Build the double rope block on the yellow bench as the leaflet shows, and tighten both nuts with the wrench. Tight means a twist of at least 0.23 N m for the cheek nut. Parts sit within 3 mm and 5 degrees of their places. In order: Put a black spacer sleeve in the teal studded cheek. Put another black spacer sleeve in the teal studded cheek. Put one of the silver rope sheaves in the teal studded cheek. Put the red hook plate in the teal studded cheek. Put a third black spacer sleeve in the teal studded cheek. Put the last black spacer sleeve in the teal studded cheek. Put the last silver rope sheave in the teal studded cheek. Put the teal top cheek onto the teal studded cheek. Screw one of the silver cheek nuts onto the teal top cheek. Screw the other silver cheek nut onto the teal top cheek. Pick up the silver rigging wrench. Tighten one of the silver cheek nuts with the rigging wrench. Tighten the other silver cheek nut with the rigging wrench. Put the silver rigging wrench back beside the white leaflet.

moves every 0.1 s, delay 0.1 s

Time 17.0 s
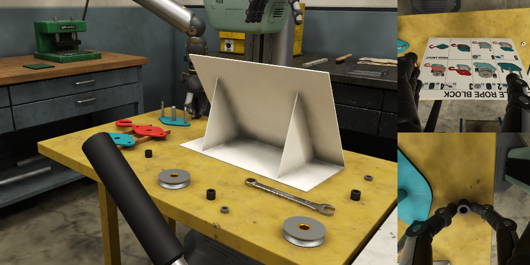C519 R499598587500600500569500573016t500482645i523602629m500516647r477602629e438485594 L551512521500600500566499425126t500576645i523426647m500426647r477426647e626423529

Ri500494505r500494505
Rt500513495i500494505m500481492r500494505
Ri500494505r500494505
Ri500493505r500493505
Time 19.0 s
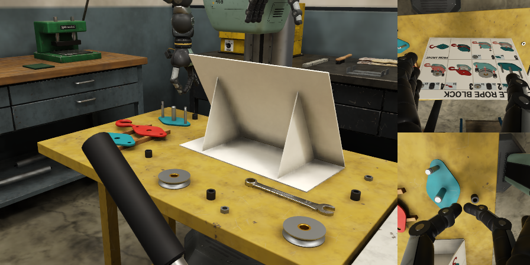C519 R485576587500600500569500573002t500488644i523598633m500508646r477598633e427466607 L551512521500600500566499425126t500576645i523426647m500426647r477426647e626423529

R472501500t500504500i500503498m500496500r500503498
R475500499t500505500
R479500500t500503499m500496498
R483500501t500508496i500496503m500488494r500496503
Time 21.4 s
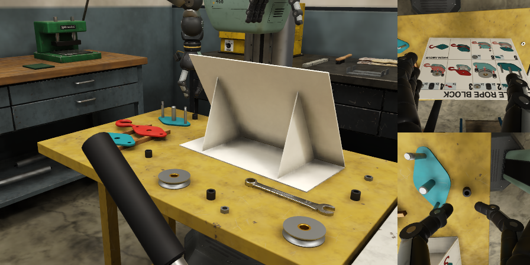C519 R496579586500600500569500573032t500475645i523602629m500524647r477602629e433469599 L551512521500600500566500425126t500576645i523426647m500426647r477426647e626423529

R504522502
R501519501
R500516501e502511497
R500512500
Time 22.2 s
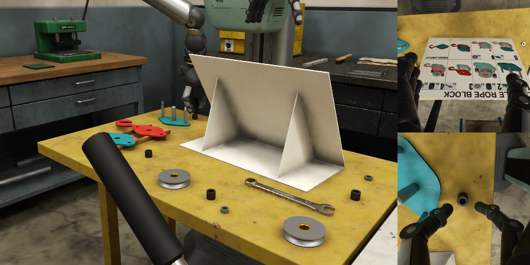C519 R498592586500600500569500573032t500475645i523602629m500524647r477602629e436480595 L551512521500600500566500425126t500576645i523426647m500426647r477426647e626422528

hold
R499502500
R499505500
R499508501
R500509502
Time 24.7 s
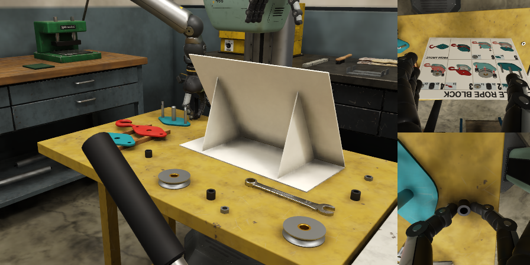C519 R498598586500600500569500573016t500482646i523602629m500517647r477602629e436486595 L551512521500600500566499425126t500576645i523426647m500426647r477426647e626422528

Rt500506498i500494505m500491497r500494505
Ri500494505m500492498r500494505
Ri500494505r500494505
Ri500493505r500493505
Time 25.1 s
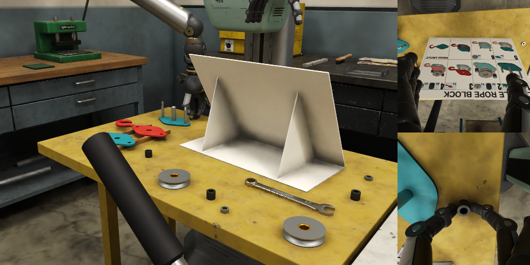C519 R498598586500600500569500573015t500483645i523596634m500516647r477596634e436486595 L551512521500600500566499425126t500576645i523426647m500426647r477426647e626422528

hold
R500499501
R500498501i500498501m500492497r500498501
R500498501i500498501r500498501
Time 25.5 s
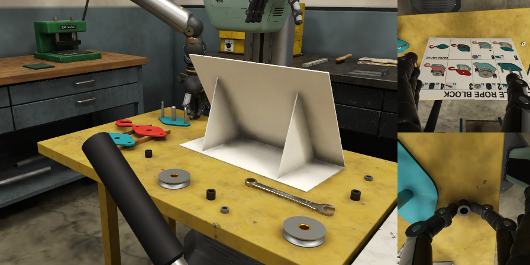C519 R498598586500600500569500573015t500483645i523590639m500516647r477590639e436486595 L551512521500600500566499425126t500576645i523426647m500426647r477426647e626422528

R499497501
hold
R500497502
hold
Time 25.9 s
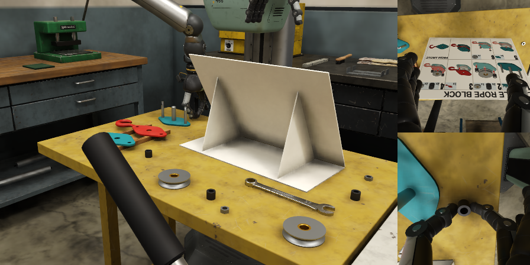C519 R497597586500600500569500573015t500483645i523588640m500516647r477588640e436485595 L551512521500600500566499425126t500576645i523426647m500426647r477426647e626422528

hold
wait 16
R500497501
R500494502
R500491502
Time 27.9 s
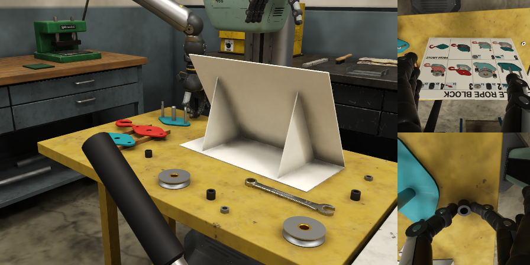C519 R498596586500600500569500573015t500483645i523588640m500516647r477588640e436484595 L551512521500600500566499425126t500576645i523426647m500426647r477426647e626422528

R500489501
R499486500
R500484501
R500481502
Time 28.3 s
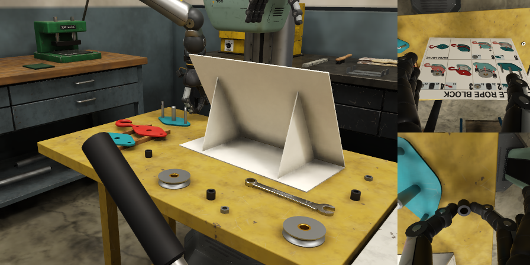C519 R497592586500600500569500573015t500483645i523588640m500516647r477588640e435481596 L551512521500600500566499425126t500576645i523426647m500426647r477426647e626422528

R499478502
R498477502e499479504
R497478501
R492481501
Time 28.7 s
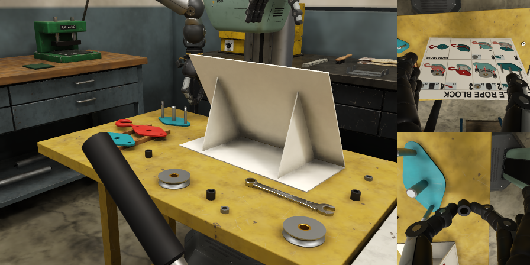C519 R497583586500600500569500573015t500483645i523588640m500516647r477588640e435473597 L551512521500600500566500425126t500576645i523426647m500426647r477426647e626422529

R486485501
R481491501
R479496501
R478499501501500499500
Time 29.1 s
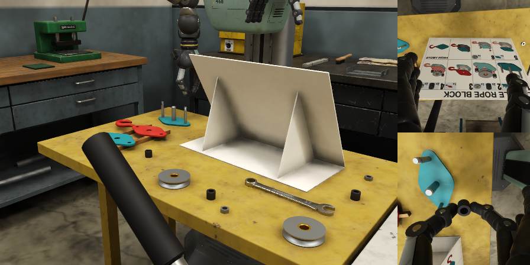C519 R491576586500600500569500573015t500483645i523588640m500516647r477588640e430467603 L551512521500600500566500425126t500576645i523426647m500426647r477426647e626423529

R478499500
R479499500
R479500501
R478500502500500500500
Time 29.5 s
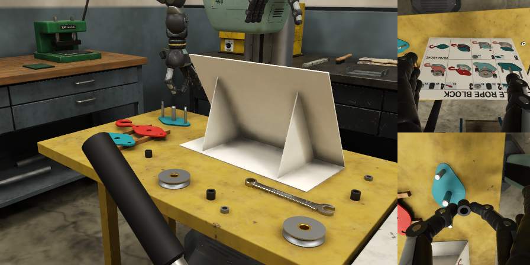C519 R482576586501600501569499573015t500483645i523588640m500516647r477588640e424466612 L551512521500600500566499425126t500576645i523426647m500426647r477426647e626423529

R478500501501500499500
R480500500e493496516
R483500500
R487501501
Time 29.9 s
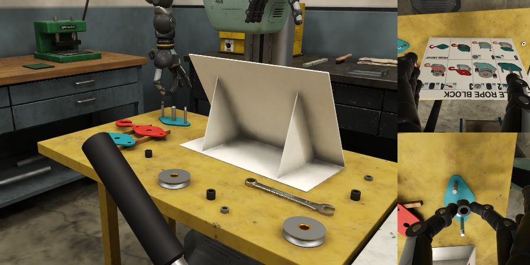C519 R472576585502600502569497573015t500483645i523588640m500516647r477588640e420465620 L551512521500600500566499425126t500576645i523426647m500426647r477426647e626423529

R491503501
R495504501
R499505501
Rt500504499i500499501m500491496r500499501
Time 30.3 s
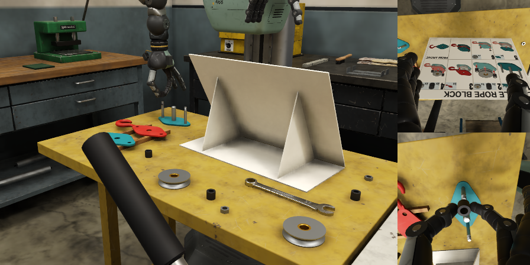C519 R468578585502600502569497573015t500483645i523588640m500516647r477588640e418466623 L551512521500600500566499425126t500576645i523426647m500426647r477426647e626423529

hold
R500499501
hold
hold
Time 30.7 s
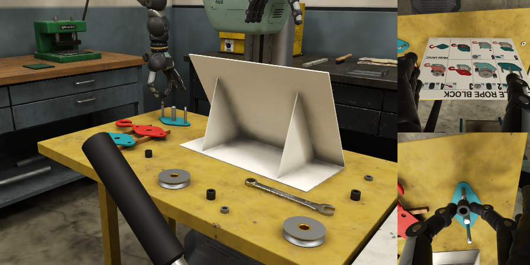C519 R468579585502600502569497573015t500482645i523587641m500515646r477587641e418466623 L551512521500600500566499425126t500576645i523426647m500426647r477426647e626423529

R500500502
R500501502
R501502501499500500500
R501503501499500501500
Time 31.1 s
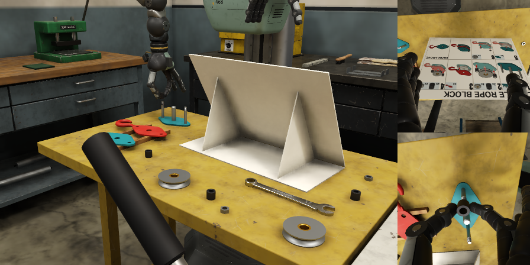C519 R468579586502600502569497573015t500482645i523587641m500515646r477587641e418467623 L551512521500600500566499425126t500576645i523426647m500426647r477426647e626423529

R501503502499500501500
R501502502499500501500
R500502502499500501500
hold
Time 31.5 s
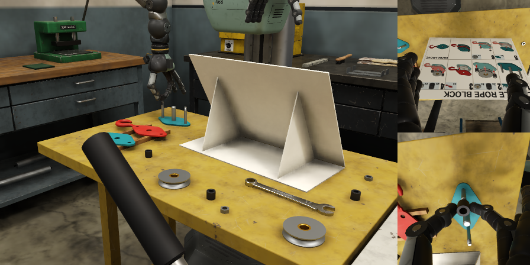C519 R468580586501600500569499573015t500482645i523587641m500515646r477587641e418468623 L551512521500600500566499425126t500576645i523426647m500426647r477426647e626423529

R501500501
R501500501
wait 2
R500500501
R501501501t500506498i500501499m500493498r500501499
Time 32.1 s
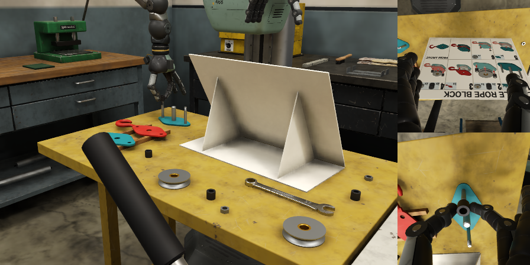C519 R468581586500600500569500573015t500482645i523587641m500515646r477587641e418468622 L551512521500600500566499425126t500576645i523426647m500426647r477426647e626423529

R501503501
R500503501
R500503501i500499500r500499500
R500503501
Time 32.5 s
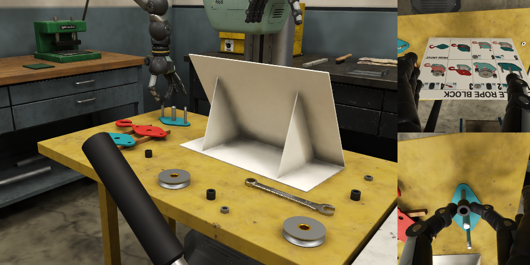C519 R468582586500600500569500573015t500482645i523587640m500516647r477587640e418469622 L551512521500600500566499425126t500576645i523426647m500426647r477426647e626423529

R501504502
R501504502
R500503501
R500503501
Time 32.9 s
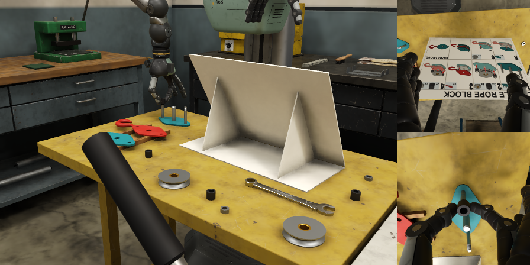C519 R469584586500600500569500573015t500482645i523586641m500516647r477586641e418471621 L551512521500600500566499425126t500576645i523426647m500426647r477426647e626423529

R500503502
R500503502
R500502501
hold
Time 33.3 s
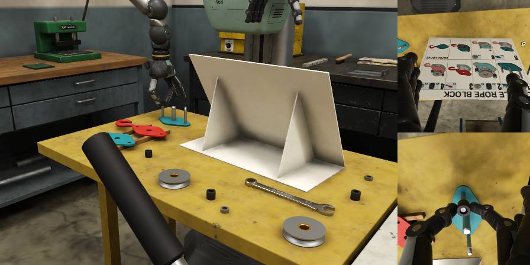C519 R468586586500600500569500573015t500482645i523586641m500516647r477586641e418472621 L551512521500600500566499425126t500576645i523426647m500426647r477426647e626423529

hold
hold
R500502501
R500505501
R500508501
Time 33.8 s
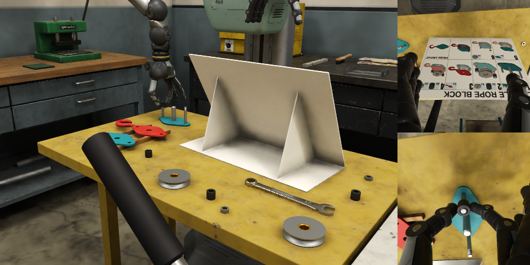C519 R468587586500600500569500573015t500482645i523586641m500516647r477586641e418472621 L551512521500600500566499425126t500576645i523426647m500426647r477426647e626423529

R500510501
R501511501
R501511501
R501510501
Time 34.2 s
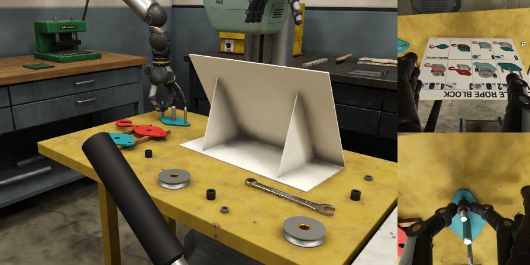C519 R468591585500600500569500573015t500482645i523586641m500516647r477586641e418476620 L551512521500600500566499425126t500576645i523426647m500426647r477426647e626423529

R500508501e502504495
R500507501
R500506501499500500500
R500505502
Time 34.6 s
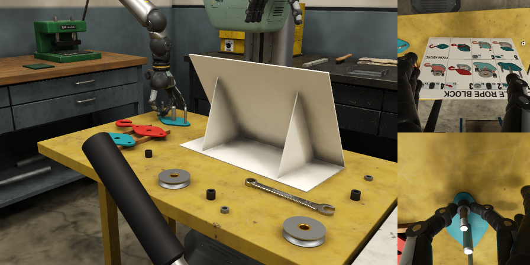C519 R469595585500600500569500573015t500482645i523586641m500516647r477586641e419478618 L551512521500600500566499425126t500576645i523426647m500426647r477426647e626422528

R500502502
hold
hold
R500500501
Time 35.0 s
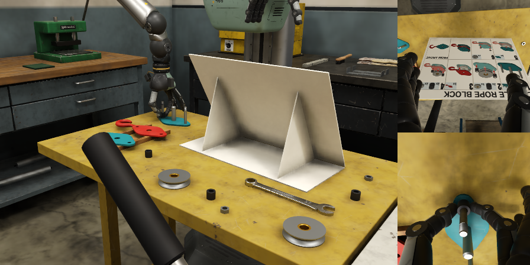C519 R468596586500600500569500573015t500482645i523586641m500516647r477586641e419479619 L551512521500600500566499425126t500576645i523426647m500426647r477426647e626422528

Rt500504499m500494498
R500500501t500501500m500498500
Rt500499500m500501500
hold
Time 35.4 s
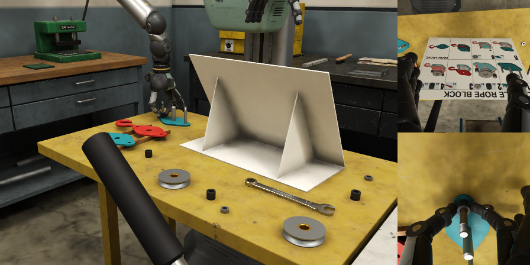C519 R468597586500600500569500573017t500482645i523586641m500517647r477586641e419480619 L551512521500600500566499425126t500576645i523426647m500426647r477426647e626422528

Rt500499500m500501500
Rt500499500m500501500
Rt500497500m500503500
Rt500493500i500505497m500506500r500505497
Ri500510494r500510494
Ri500511493r500511493
Ri500510493r500510493
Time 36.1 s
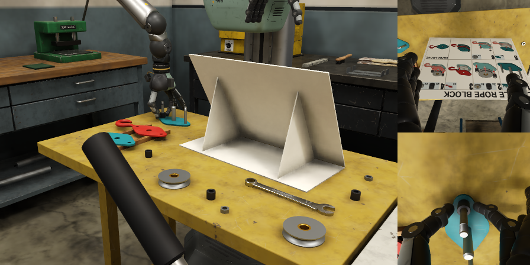C519 R468597586500600500569500573029t500476646i523592637m500522647r477592637e419480619 L551512521500600500566499425126t500576645i523426647m500426647r477426647e626422528

Ri500508494r500508494
hold
Ri500503497r500503497
Ri500501499r500501499
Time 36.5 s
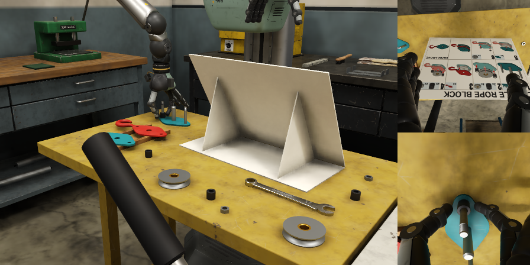C519 R468597586500600500569500573031t500474645i523602630m500523647r477602630e419480619 L551512521500600500566499425126t500576645i523426647m500426647r477426647e626422528

Ri500501499r500501499
hold
R500499501i500503497r500503497
R500495501
R500490501
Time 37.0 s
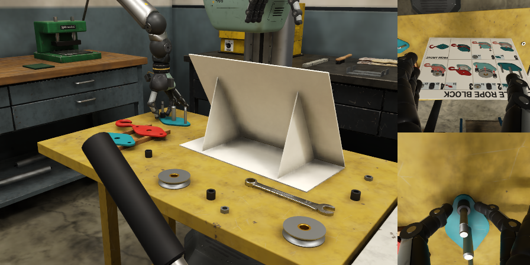C519 R468596586500600500569500573031t500474645i523601631m500524647r477601631e419480619 L551512521500600500566499425126t500576645i523426647m500426647r477426647e626422528

R500485501i500503497r500503497
R500480501
R500473501
R499468501500500501500
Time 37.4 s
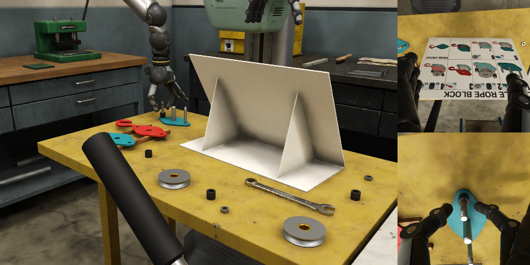C519 R468589585500600499569500573031t500474645i523600631m500524647r477600632e418475620 L551512521500600500566499425126t500576645i523426647m500426647r477426647e626422528

R497464502
R493463503e500470515
R483470509
R473479517501500500500
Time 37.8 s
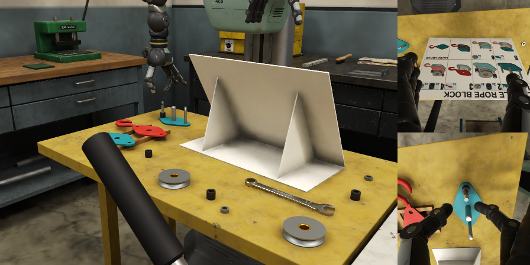C519 R466574586499600499569501573032t500474645i523600631m500524647r477600632e418464625 L551512521500600500566500425126t500576645i523426647m500426647r477426647e626423529

R467488520
R465495519
R463497519e490508544
R462496519
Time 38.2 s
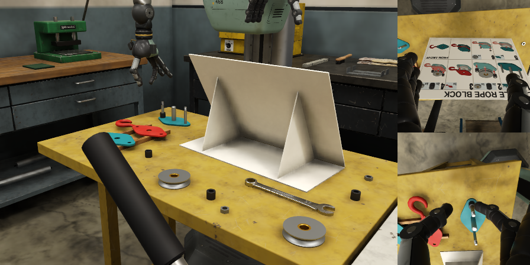C519 R451569594500600500568500573032t500474645i523600631m500524647r477600632e414460643 L551512521500600500566499425126t500576645i523426647m500426647r477426647e626423529

R462496519
R463496519
R467497517
R472498515
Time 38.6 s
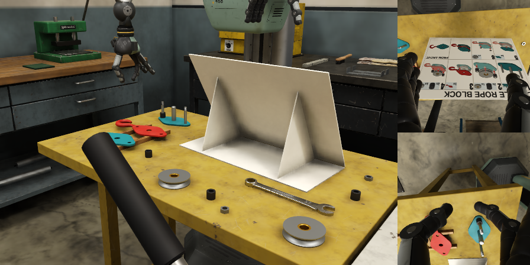C519 R434567602500600500569500573032t500474645i523600631m500524647r477600632e412463662 L551512521500600500566499425126t500576645i523426647m500426647r477426647e626423529

R477498512
R481498510
R485498508
R490498505
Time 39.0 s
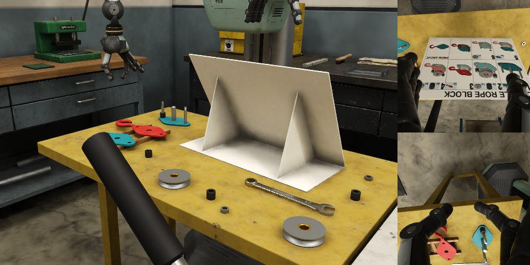C519 R424567607500600500569500573032t500474645i523600631m500524647r477600632e413465672 L551512521500600500566499425126t500576645i523426647m500426647r477426647e626422529

R496498503
hold
hold
hold
hold
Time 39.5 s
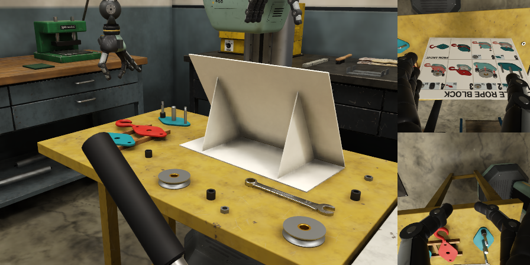C519 R422566608500600500569500573032t500474645i523600631m500524647r477600632e413465674 L551512521500600500566499425126t500576645i523426647m500426647r477426647e626422529

hold
R501500500
hold
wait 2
B501502496
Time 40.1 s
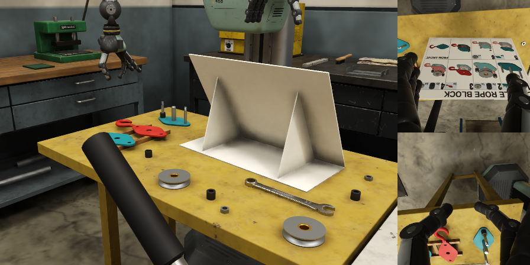C519 R422567608499600500569500573032t500474645i523600631m500524647r477600632e413465674 L551512521500600500566499425126t500576645i523426647m500426647r477426647e626422529

B504510483
B508519467
B512528452
B515534442
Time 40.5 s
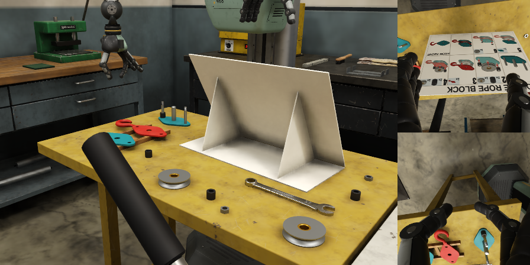C519 R423567612500600500574500568032t500474645i523600631m500524647r477600632e417465677 L545512517500600499561499421126t500576645i523426647m500426647r477426647e622422521

B517536437
B517535437
B515532444
B511525456
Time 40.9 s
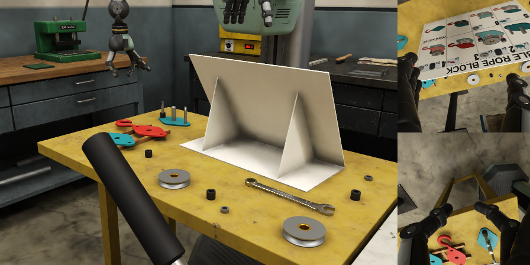C519 R428567619499600501585500553032t500474645i523600631m500524647r477600632e434465685 L530512502500600500545500411126t500576645i523426647m500426647r477426647e606422494

B507516470
hold
hold
hold
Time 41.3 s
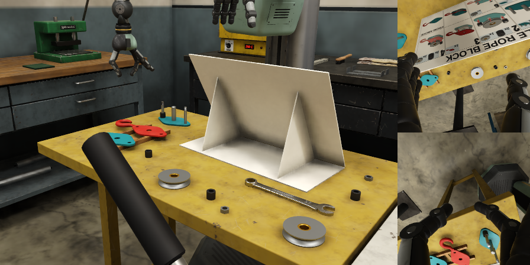C519 R430567622499600500589500546032t500474645i523600631m500524647r477600632e443465689 L523512498500600500538500408126t500576645i523426647m500426647r477426647e597422481

hold
hold
hold
hold
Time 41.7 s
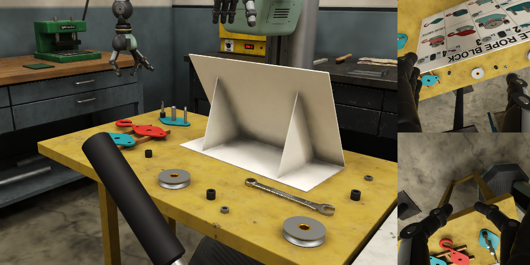C519 R430567623500600500589500547032t500474645i523600631m500524647r477600632e443465689 L523512499500600499538499408126t500576645i523426647m500426647r477426647e597422482

hold
hold
hold
hold
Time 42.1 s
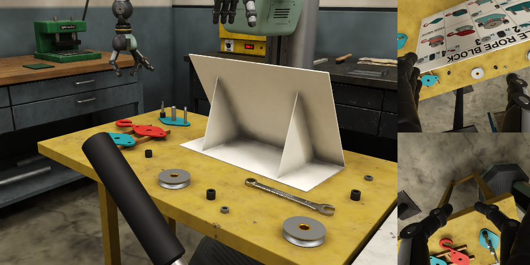C519 R430567623500600500589500547032t500474645i523600631m500524647r477600632e443465688 L524512499500600499539499408126t500576645i523426647m500426647r477426647e597422482

Li500495498r500495498
Li500487494r500487494
Li500477487r500481490
Lr500484491
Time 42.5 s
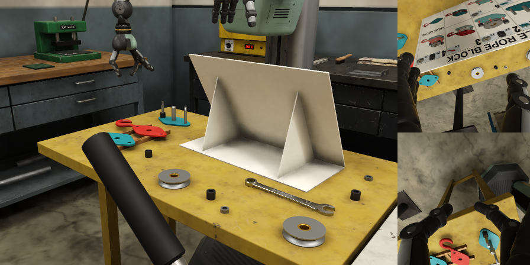C519 R430567623500600500589500547032t500474645i523600631m500524647r477600632e443465688 L523512499500600499538499408126t500576645i523418643m500426647r477418643e597422482

Li500484489r500487491
Li500491492r500488491
hold
hold
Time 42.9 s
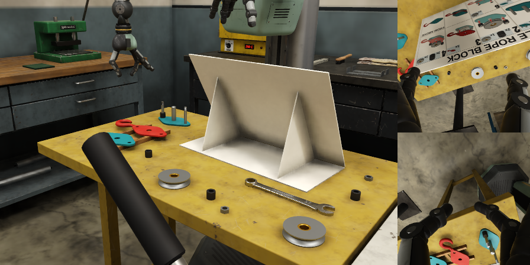C519 R430567623500600500589500547032t500474645i523600631m500524647r477600632e443465688 L523512499500600499538499408126t500576645i523400631m500426647r477401632e597422482

hold
Li500499500
L501499499501500501500
L501498498501499502500
L501498496502498502500
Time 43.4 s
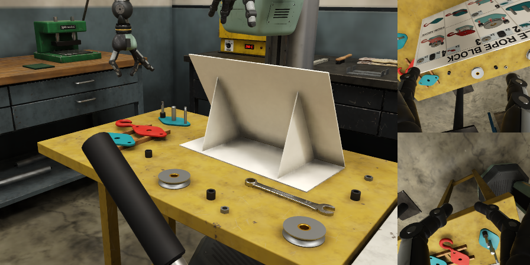C519 R430567623500600500589500547032t500474645i523600631m500524647r477600632e443465688 L523512499500600500538500408126t500576645i523397628m500426647r477398629e597423481

L501498495502498503500e507505499
L500497494503499504500
L500497494504499504500e512510497
L500497493504498505500
